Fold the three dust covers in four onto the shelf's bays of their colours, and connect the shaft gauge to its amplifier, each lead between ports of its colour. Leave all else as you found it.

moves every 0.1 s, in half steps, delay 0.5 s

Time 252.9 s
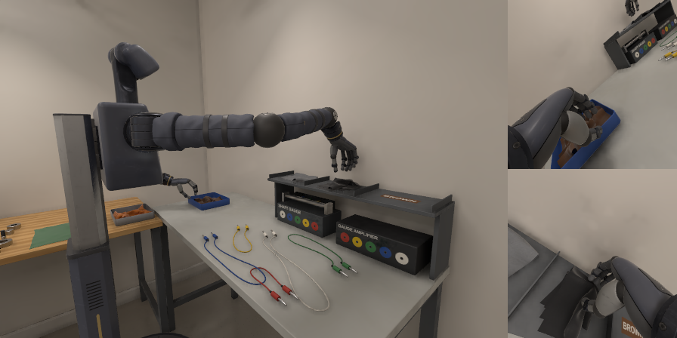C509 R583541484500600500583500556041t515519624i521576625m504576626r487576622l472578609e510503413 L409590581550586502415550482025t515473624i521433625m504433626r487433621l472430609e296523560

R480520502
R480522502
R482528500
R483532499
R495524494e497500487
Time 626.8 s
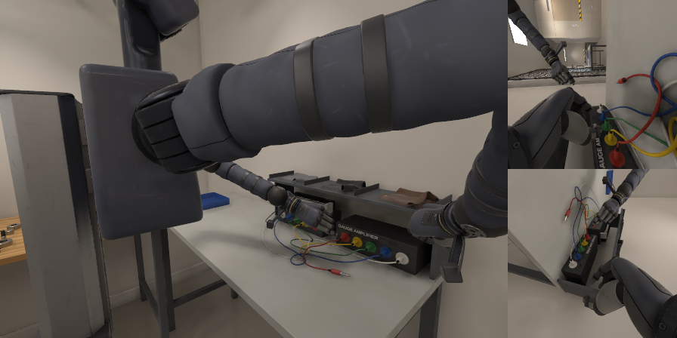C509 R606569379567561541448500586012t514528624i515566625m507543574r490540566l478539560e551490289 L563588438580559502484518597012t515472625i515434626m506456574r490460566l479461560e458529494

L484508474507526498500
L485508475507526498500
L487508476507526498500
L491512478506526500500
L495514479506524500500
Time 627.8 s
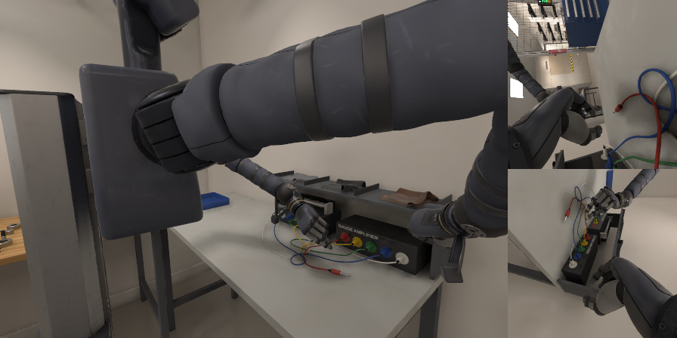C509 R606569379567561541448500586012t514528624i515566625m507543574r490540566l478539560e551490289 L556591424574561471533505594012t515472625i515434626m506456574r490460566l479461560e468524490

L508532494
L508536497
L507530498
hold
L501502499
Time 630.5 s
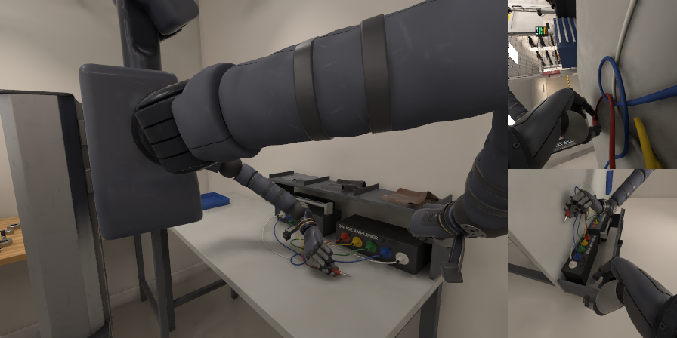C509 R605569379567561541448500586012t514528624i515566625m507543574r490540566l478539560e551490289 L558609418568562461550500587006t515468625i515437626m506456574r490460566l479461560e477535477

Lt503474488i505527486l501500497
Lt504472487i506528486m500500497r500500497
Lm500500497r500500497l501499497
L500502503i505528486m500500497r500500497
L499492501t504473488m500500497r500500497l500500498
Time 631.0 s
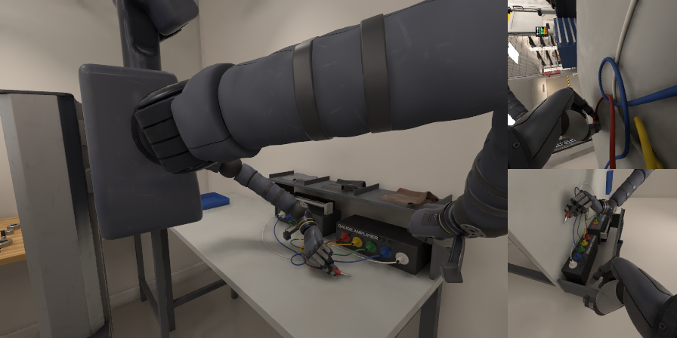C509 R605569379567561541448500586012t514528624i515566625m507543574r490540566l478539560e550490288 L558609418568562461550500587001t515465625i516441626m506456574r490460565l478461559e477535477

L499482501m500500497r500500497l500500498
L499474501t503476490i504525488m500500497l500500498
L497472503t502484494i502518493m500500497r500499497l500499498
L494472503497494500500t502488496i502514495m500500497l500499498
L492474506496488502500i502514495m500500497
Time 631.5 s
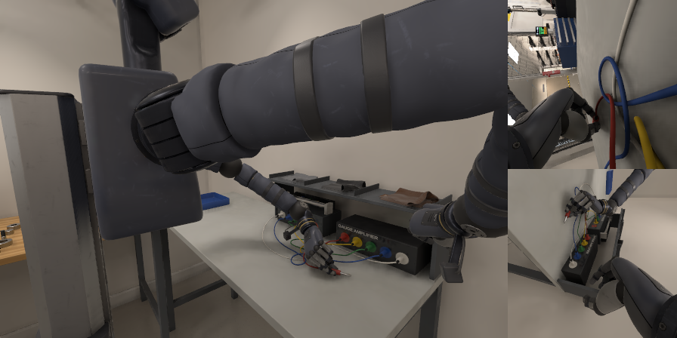C509 R606569379567561541448500586012t514528624i515566625m507543574r490540566l478539560e550490288 L558608418568562461550500587000t515464624i516442626m506456569r490460560l479460555e477534477

L493474510496484502500m500499498r499499499l500499499
L493476516496482502500
L489478520496480502500
L488478522494480500500t502486496r500498499
L488478524494480500500
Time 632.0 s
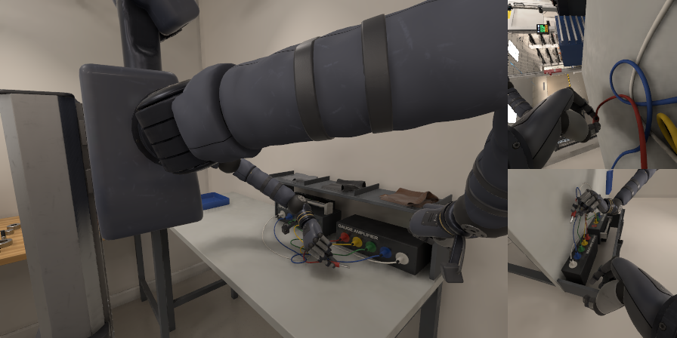C509 R606569379567561541448500586012t514528624i515566625m507543574r490540566l478539560e550490288 L557601419570562463546501589001t515465624i516442626m507456564r490459557l478459552e474530482

L488480524494480503500
L488484524494480503500
L488488524494480500500
L487492526493478499500
L488494527493478499500
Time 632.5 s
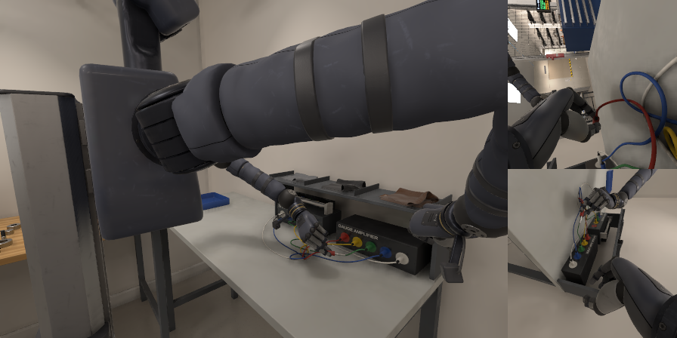C509 R606569379567561541448500585012t514528624i515566625m507543574r490540566l478539560e551490289 L555595425575561474529505596002t515465624i516442626m507455563r490457556l478458551e466527490

L488496527494478500500
L489496526494478500500
L489494526493478499500
L487494529493478499500
L487494529493478499500
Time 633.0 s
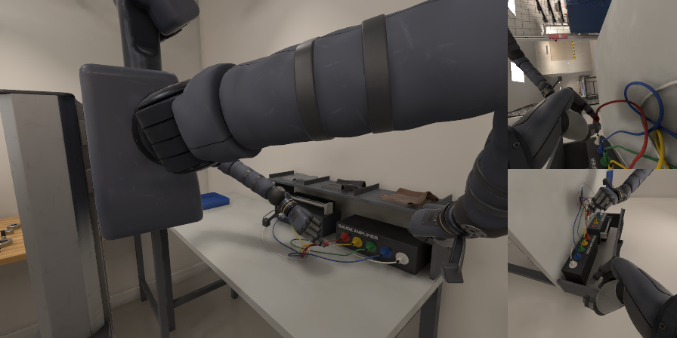C509 R606569379567561541448500585012t514528624i515566625m507543574r490540566l478539560e551490289 L552592432578561486510511599002t516465624i516442626m507455563r490457556l478458551e457527496

L487498529494478500500
L487500529494478500500
L488498530493478499500
L489498529494478497500
L489498529496480499500
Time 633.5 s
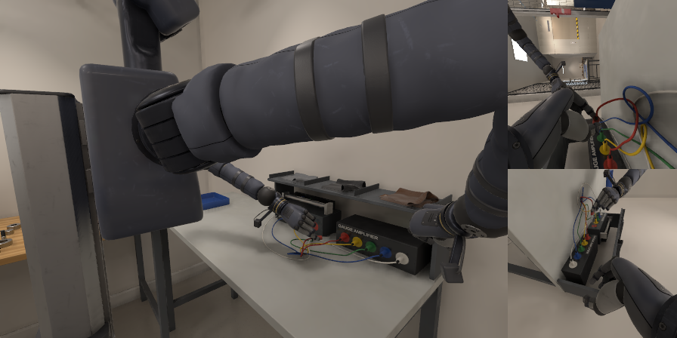C509 R606569379567561541448500586012t514528624i515566625m507543574r490540566l478539560e550490288 L549591440580560498489517598002t516465624i516442626m507455563r490457556l478458551e446530499

L490500531496480499500
L491500530494480497500
L492504531496480496500
L495502531497482497500
L497504530497482497500
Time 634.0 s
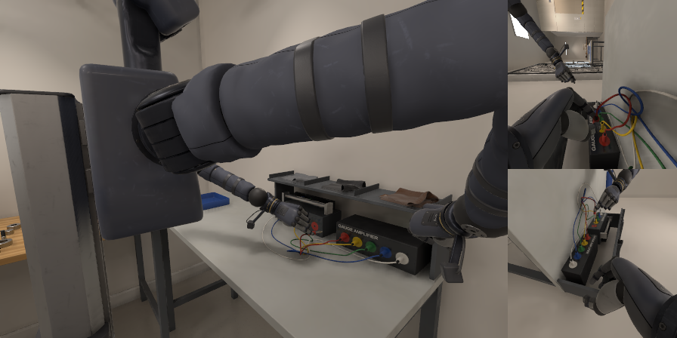C509 R606569379567561541448500586012t514528624i515566625m507543574r490540566l478539560e550490288 L546590449579560511470522593002t516465624i516442626m507455563r490457556l478458551e436535500

L497504530497482497500
L494506527496484499500t500485495i502515495
L495504528497484497500t500486495i502513495
L495504526497484497500
L496504524497486497500
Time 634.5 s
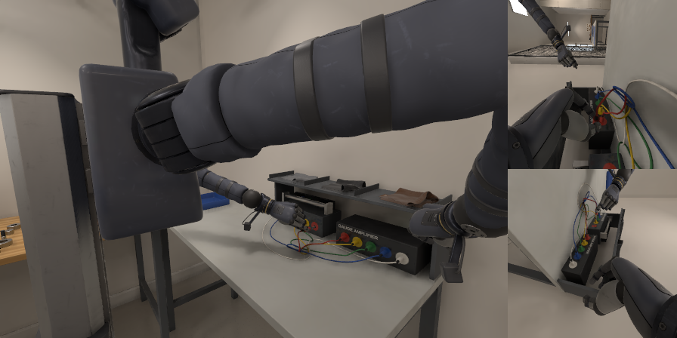C509 R605569379567561541448500586012t514528624i515566625m507543574r490540566l478539560e550490288 L544591458578559523455527585001t516465624i516442626m507455563r490457556l478458551e427542497

L498502514499492499500
hold
hold
hold
hold
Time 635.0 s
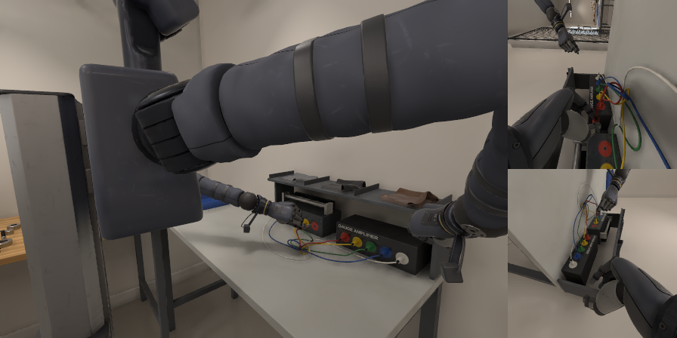C509 R605569379567561541448500586012t514528624i515566625m507543574r490540566l478539560e551490289 L543592465575558531444530577001t515465624i516441626m507455563r490457556l478458551e422547494

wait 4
L502502504
L502506510
L503510511
L505512513
L506512514
L506512514
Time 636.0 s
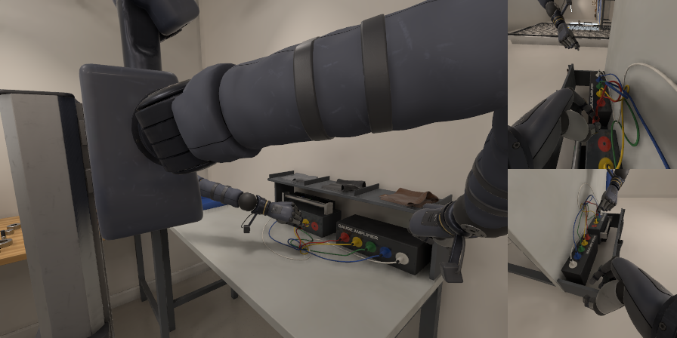C509 R606569379567561541448500586012t514528624i515566625m507543574r490540566l478539560e550490288 L543592466574558533443531576001t515465624i516441626m507455563r490457556l478458551e421549493

L509510514
L509510517
L509510517
L509512514
L510508512
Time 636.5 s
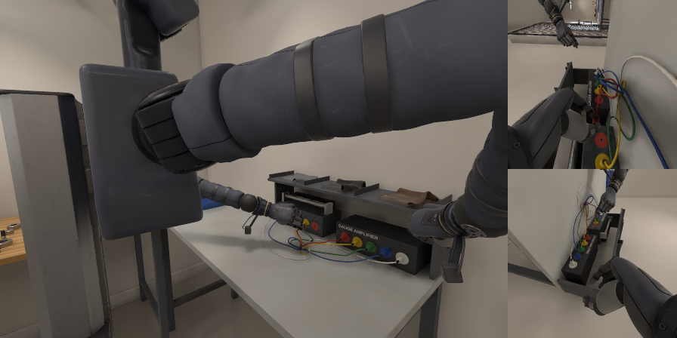C509 R606569379567561541448500586012t514528624i515566625m507543574r490540566l478539560e550490288 L544595469574558533443531576001t515465624i516441626m507455563r490457556l478458551e422550492

L509508514
L507506513
L507504510
L504502507
hold
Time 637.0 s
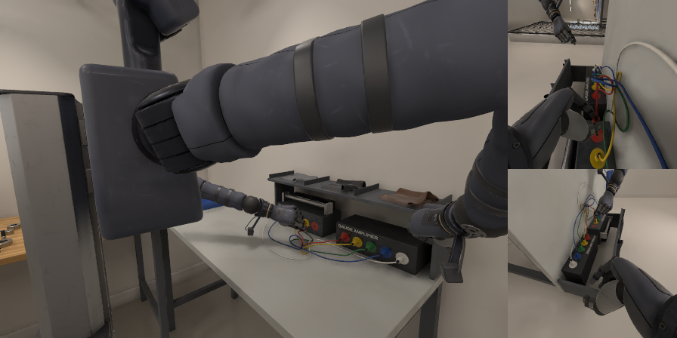C509 R606569379567561541448500586012t514528624i515566625m507543574r490540566l478539560e550490288 L546598473574558533443531576001t515464624i516441626m507455563r490457556l478458551e424551492

hold
hold
hold
hold
hold
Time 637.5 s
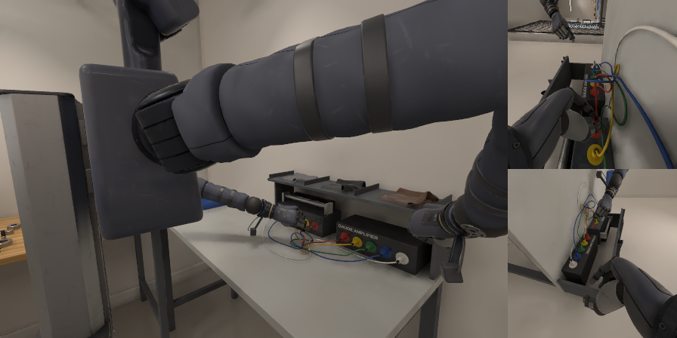C509 R606569379567561541448500586012t514528624i515566625m507543574r490540566l478539560e550490288 L548600476574558533443531576001t515464624i516441626m507455563r490457556l478458551e425551491

hold
L503500503500504500500
L506500505500506500500
L507500507
L506502505
hold
L501500501
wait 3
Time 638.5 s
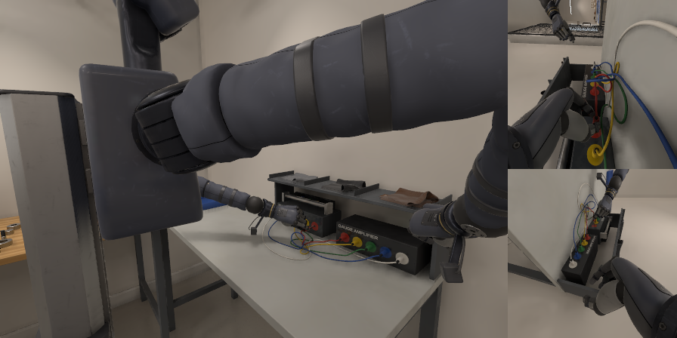C509 R606569379567561541448500586012t514528624i515566625m507543574r490540566l478539560e550490288 L549600477575558531445531577001t515464624i516441626m507455563r490457556l478458551e427550492

hold
L501498501
L503498503
L504498504
L504498504
L504500501
L504500501
L506500503
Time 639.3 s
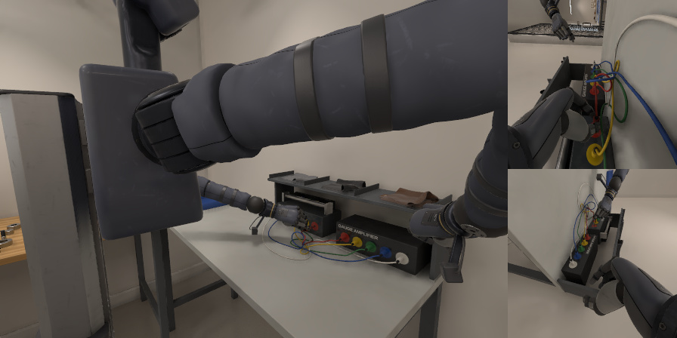C509 R606569379567561541448500586012t514528624i515566625m507543574r490540566l478539560e550490288 L550600477575558531445531577001t515464624i516441626m507455563r490457556l478458551e428550492

hold
L501500501
hold
hold
hold
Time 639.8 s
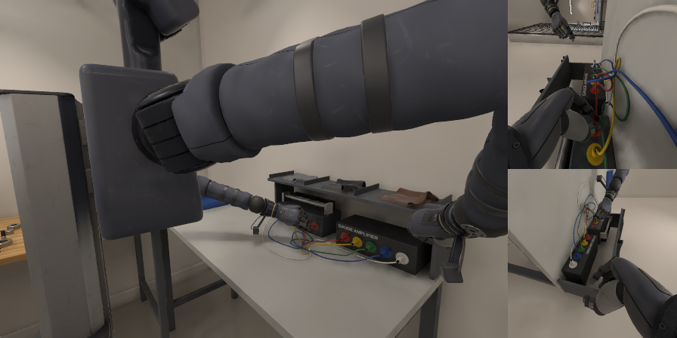C509 R606569379567561541448500586012t514528624i515566625m507543574r490540566l478539560e550490288 L552599478575558531445531577001t515464624i516441625m507455563r490457556l478458551e429550492

L503500503t502485495i503517494
L504500504t502484495
L504500504
L504500504
L506498505t501484494
L507498507t501482493i503519492
L509500508t502479492i504522491
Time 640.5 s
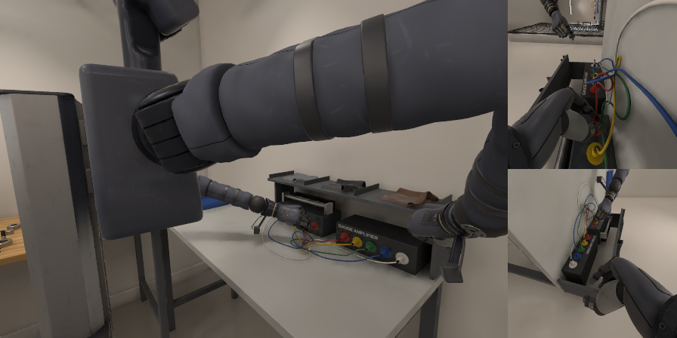C509 R606569379567561541448500586012t514528624i515566625m507543574r490540566l478539560e550490288 L552600479575558531445531577001t515465624i516442626m507455563r490457556l478458551e430550492

L510500510t502476490i505525489
L512500508t503472488i506528487
L512500508t503469486i506531484
L510500510t503466483i507534482
L512500511i507533482
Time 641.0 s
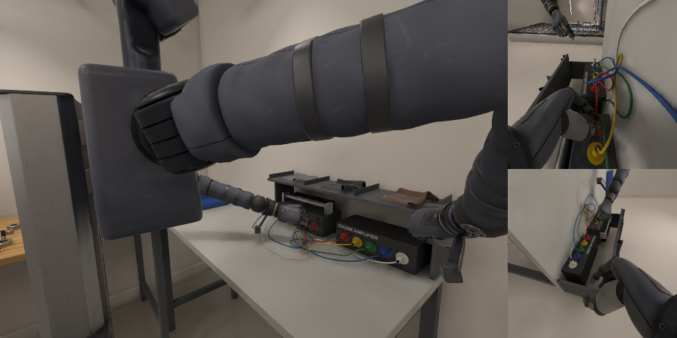C509 R605569379567561541448500586012t514528624i515566625m507543574r490540566l478539560e550490288 L553599480575558531445531578001t516464624i516442626m507455563r490457556l478458551e431550492

L514500511
L516500512
L519500515
L520502516
L519502515
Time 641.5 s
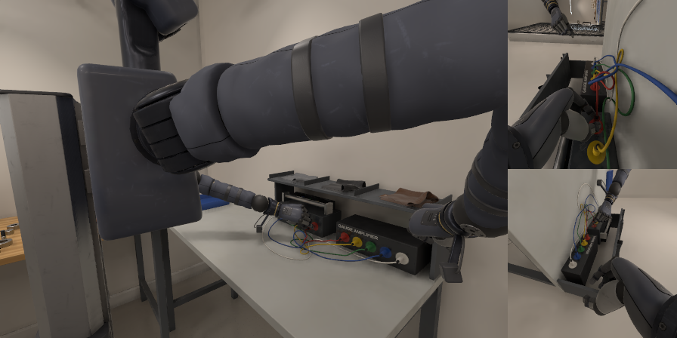C509 R605569379567561541448500586012t514528624i515566625m507543574r490540566l478539560e550490289 L555599481575558530445531578000t516464624i516442625m507455563r490457556l478458551e433549492

L516502512
hold
hold
hold
L509500508
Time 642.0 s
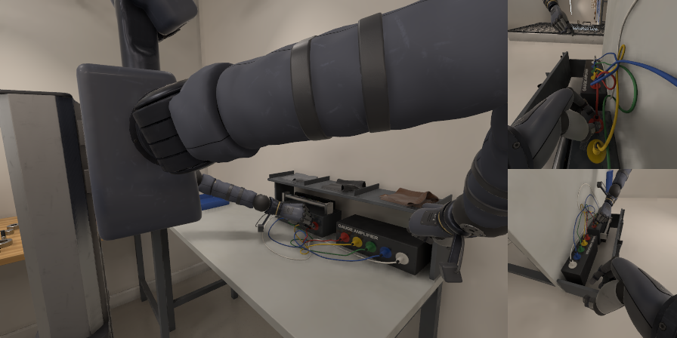C509 R605569379567561541448500586012t514528624i515566625m507543574r490540566l478539560e551490289 L556599482575559530445531578000t516464624i516442625m507455563r490457556l478458551e434549492

L507500507
L504500504
L503500503
L501500501
L499500501
hold
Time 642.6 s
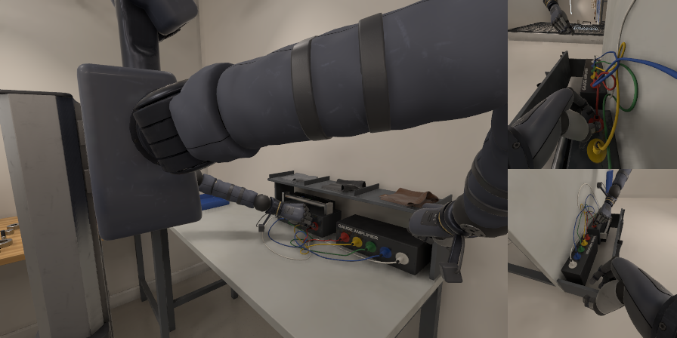C509 R605569379567561541448500586012t514528624i515566625m507543574r490540566l478539560e550490288 L557599482575559530445531578000t516464624i516442625m507455563r490457556l478458551e435549492

hold
R499500501 Lt502470486i506531484
Lt502472487i506530485
Lt501479492i504522491m500500499l500500499
Lt500485495i503517494
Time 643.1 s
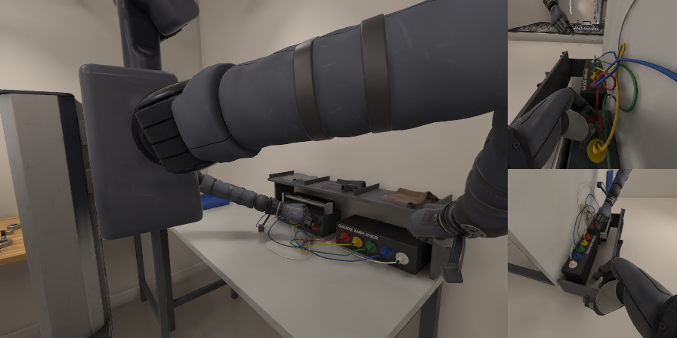C509 R606569379567561541448500586012t514528624i515566625m507543574r490540566l478539560e550490288 L556599482575558531445531578000t515464624i516442625m507455563r490457556l478458551e434549492

Lt500487496i502515495
Lt500495498i501505498l500500501
Lt500500499i500499500m500500501
Lt500501500i500498500
R501500499 L501500499t500503500i499497500
Lt500504500i499497499
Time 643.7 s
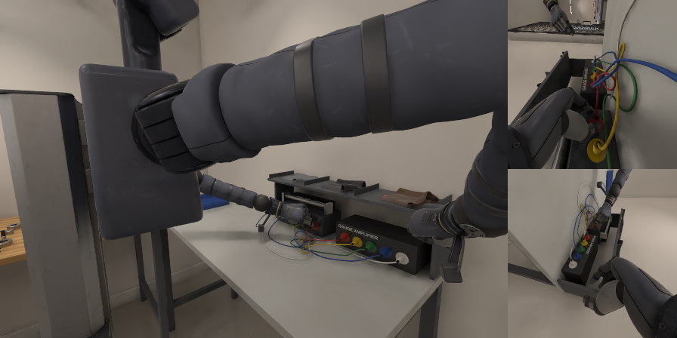C509 R605569379567561541448500586012t514528624i515566625m507543574r490540566l478539560e551490289 L556599482575558531445531577001t515465624i516442626m507455562r490457555l478458550e434549492

Lt500506500i499495499m500502503r500502504l500500502
Lt500504500i500496500m500501503l501502505
Li500498500m500501507r500502507l502503504
Lm500499505r500500504l501502504
Lm500500503r500500504l500500503
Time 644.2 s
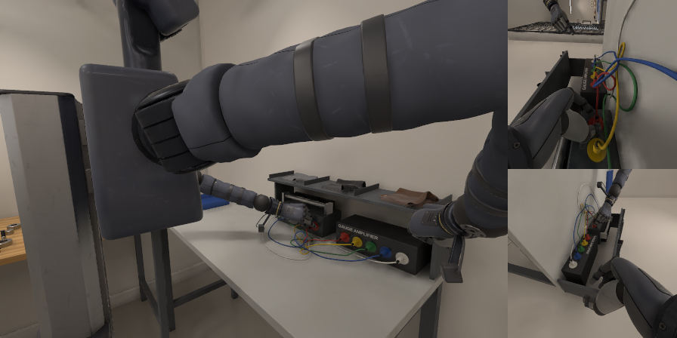C509 R606569379567561541448500586012t514528624i515566625m507543574r490540566l478539560e551490289 L557599482575558531445531577006t515468624i515438626m507455563r490457556l477458551e434549492

Lm500500502r500500502l500500503
Lm499500502r500500502
Lr500500502
Lm500500502
L497498500m500500502r500501501
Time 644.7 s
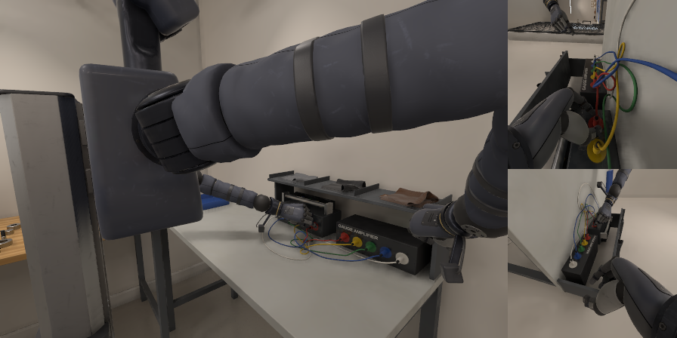C509 R606569379567561541448500586012t514528624i515566625m507543574r490540566l478539560e551490289 L557599482575558531445531577011t515472624i515435625m507456570r490459563l478461557e434549492

L489484495m500500502
L479472491m500500502
L471464489
L469464490
L466466490
L460470490
L453474491
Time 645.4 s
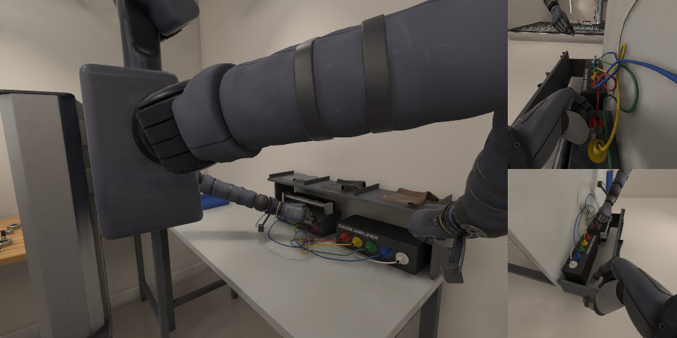C509 R606569379567562541448500586012t514528624i515566625m507543574r490540566l478539560e551490289 L555597481575558531445531577011t515472624i515434625m506457573r490460566l478461559e431547494

L449476496
L443476499
L436476500
L435476505
L438478510
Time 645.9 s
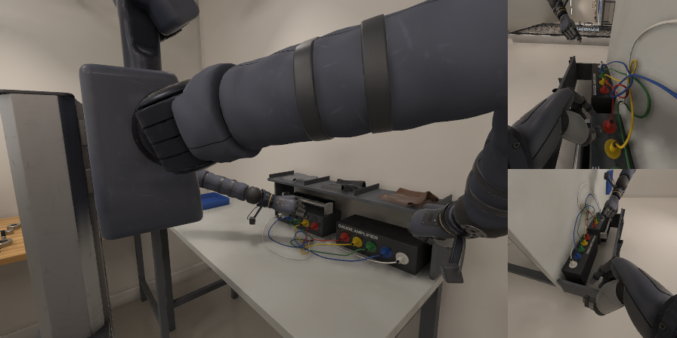C509 R606569379567561541448500586012t514528624i515566625m507543574r490540566l478539560e551490289 L545589478575558531445531577011t515472624i515434625m506457574r490460566l478461559e421541498

L441482513501500501500
L442484517506500503500
L445482517506500503500
L447482518504500504500
L444482521504498504500
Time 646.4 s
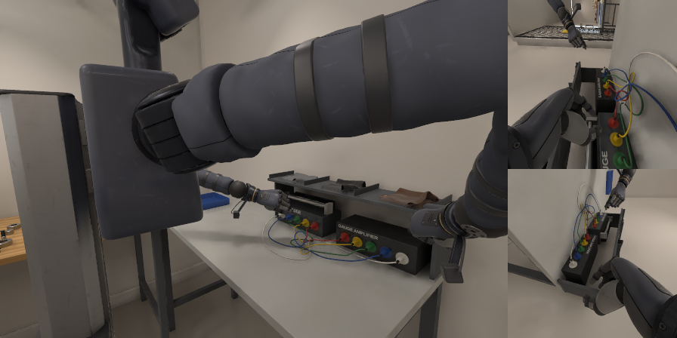C509 R606569379567561541448500585012t514528624i515566625m507543574r490540566l478539560e551490289 L529582479575558531445531577011t515472624i515434625m506457574r490460566l478461559e405534500

L443482526504498504500
L444482524504498504500
L447482524504500504500
L458488521504500504500
L469494518
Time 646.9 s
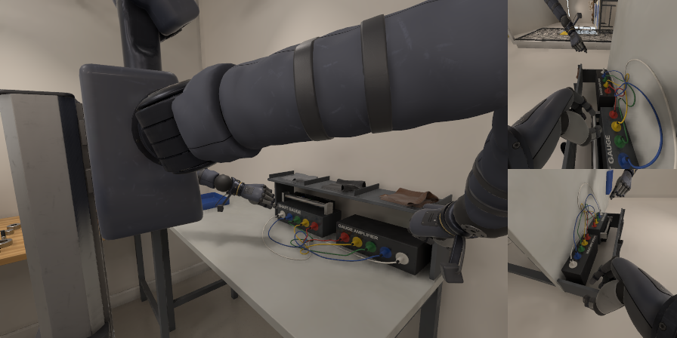C509 R606569379567561541448500585012t514528624i515566625m507543574r490540566l478539560e551490289 L514577484573559534443526578011t515472624i515434625m506457574r490460566l478461559e391525499

R500500500 L475494515
L475494515503498503500
L476494513
L479494513504500501500
L481494515
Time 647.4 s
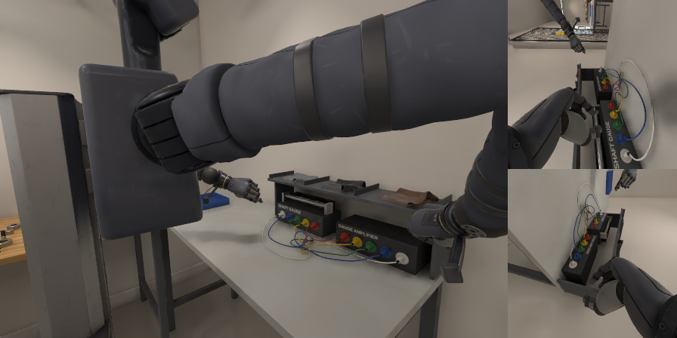C509 R605569379567561541448500585012t514528624i515566625m507543574r490540566l478539560e551490289 L501573489571560536442521579011t515472624i515434625m506457574r490460566l478461559e382516497

L479494516501500501500
L478494518501498501500
L472492523503498503500e473504480
L468490531503500503500e462510473
L464492535503500503500e467514471
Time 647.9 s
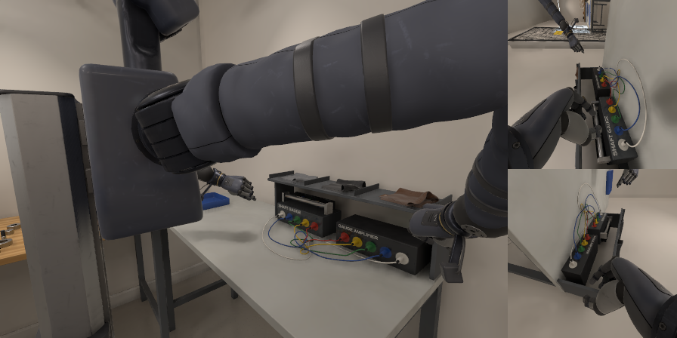C509 R605569379567561541448500586012t514528624i515566625m507543574r490540566l478539560e550490288 L495572493570560538442518579011t515472624i515434625m506457574r490460566l478461559e376509495

L468496533503498503500e475512477
L482498519e485508486
L495500506501500501500
L500500500
hold
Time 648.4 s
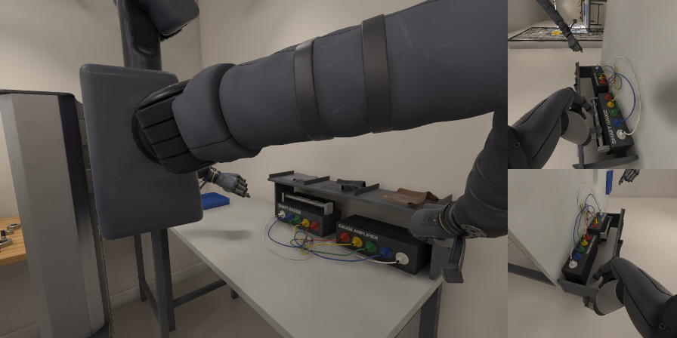C509 R606569379567561541448500586012t514528624i515566625m507543574r490540566l478539560e551490289 L487569500569561539441516579011t515472624i515434625m506457574r490460566l478461559e369511489

R499500499t501494500i500505500 Lt500505500i500495500
R491498492500504500500t501486500i500514500 L496498499t500513500i500487500
R484498482500510500500t500479500i499521500 L493496499t500521500i499479500
R478498471500512500500t500475500i500525500 L491494497t500525500i499476500
R475500465500514500500t500479500i500519500 L490494496t500522500i500480500
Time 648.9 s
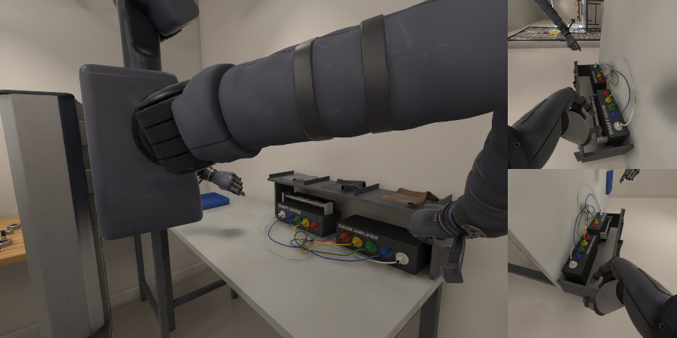C509 R606569379567562541448500586012t514528624i515566625m507543574r490540566l478539560e550490288 L484569503568561541440514579011t515472624i515434625m506457574r490460566l478461559e367512487

R475502462500514500500i500511500 L489494495i500488500
R476500461500514500500 L489494497
R476498461500514500500 L489494497i500499500
R476498464500514500500 L489496497
R478500468500514500500 L491496497
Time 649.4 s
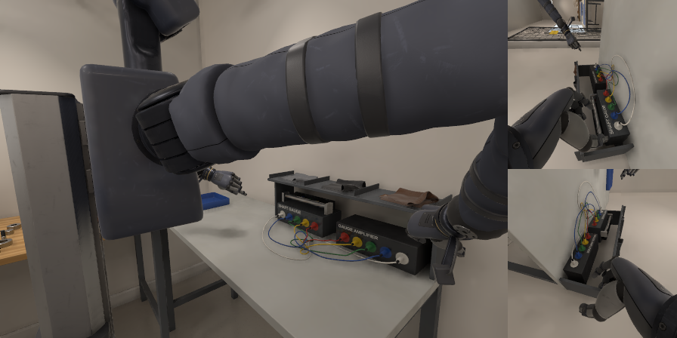C509 R602569374570562536454500589050t515503625i515592626m507543574r490540566l478539560e545492280 L482568503568561541440514579048t515496625i514409626m506457575r490460566l478461559e365512485

R482500475500512500500e465528464 L494494497
R490500485e478518479 L496496499
R497500494e493506490
hold
hold
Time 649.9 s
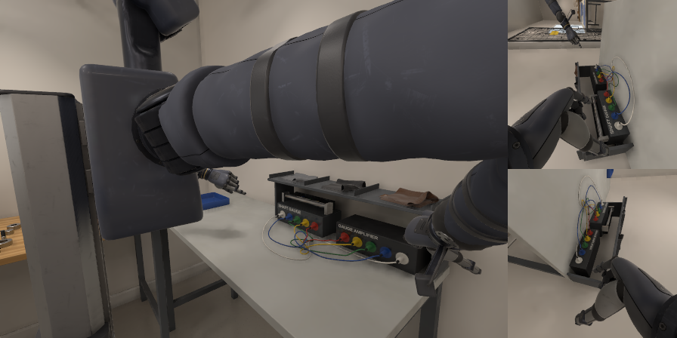C509 R596569364574561527466500594062t515494624i515599626m507543574r490540566l478539560e535498268 L479567502568561541440514579062t515506624i515401626m506457575r490460566l478461559e362514482

hold
hold
hold
hold
hold
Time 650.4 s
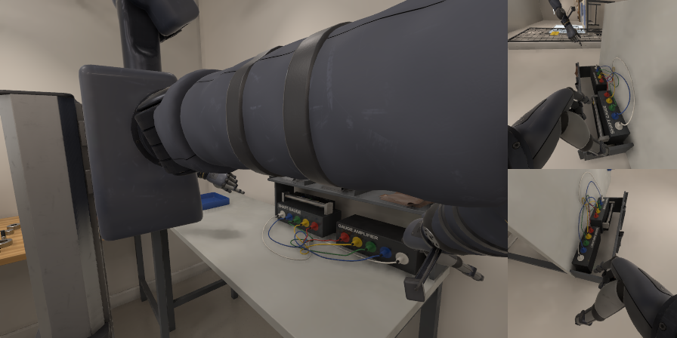C509 R594569361575561523470500595062t515494624i515599626m507543574r490540566l478539560e532501266 L479566502568561541440514579062t515506624i515401626m506457575r490460566l478461559e361515481

hold
hold
hold
hold
hold
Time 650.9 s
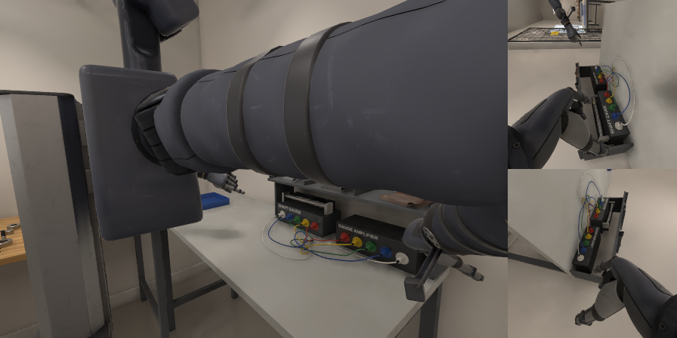C509 R594569361575561523470500595062t515494624i515599626m507543574r490540566l478539560e532501266 L479566502568561541440514579062t515506624i515401626m506457575r490460566l478461559e361515481

hold
hold
hold
hold
hold
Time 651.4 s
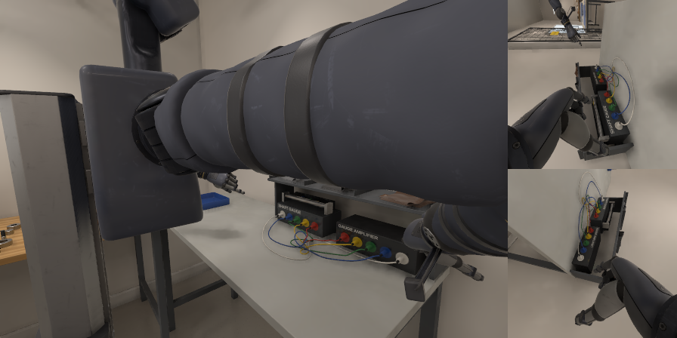C509 R594569361575561523470500595062t515494624i515599626m507543574r490540566l478539560e532501266 L479566502568561541440514579062t515506624i515401626m506457575r490460566l478461559e361515481

done
